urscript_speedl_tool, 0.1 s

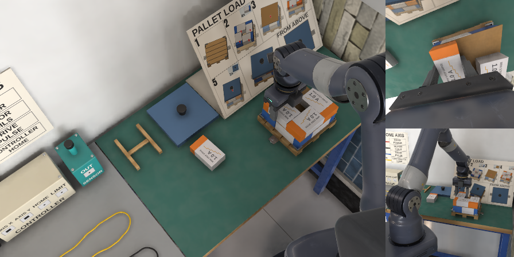R 174 1023 624, 1 100 -1, 78 0 62, 53. Camera 1108, -6 87 49, 100 7 0

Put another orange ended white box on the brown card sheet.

speedl(in_tool([0.000, 0.000, 0.000, 0.00, 0.00, 0.00]), a=5)
rq_move(155)
